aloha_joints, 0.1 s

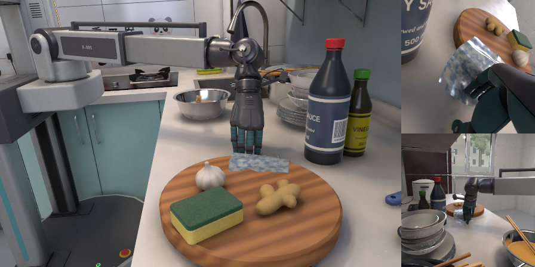R joints 34 87 253 -27 -78 71, 654 -486 840, 2 16 -99, -20 -97 -16, 50, tips 15 15 122, 21 80 123, 4 80 123, -12 81 120, -28 82 106. Torso joints 593. Camera 499 -1130 1141, 4 93 -36, 100 -6 -6
[0.590, 1.519, 0.253, -0.463, -1.358, 1.248, 0.53, 0.015, 0.015, 0.122, 0.021, 0.080, 0.123, 0.004, 0.080, 0.123, -0.012, 0.081, 0.120, -0.028, 0.082, 0.106, 0.593]

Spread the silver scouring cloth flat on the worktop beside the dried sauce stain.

[0.590, 1.518, 0.252, -0.462, -1.357, 1.247, 0.54, 0.015, 0.015, 0.122, 0.021, 0.080, 0.123, 0.004, 0.081, 0.123, -0.012, 0.081, 0.120, -0.028, 0.082, 0.106, 0.593]
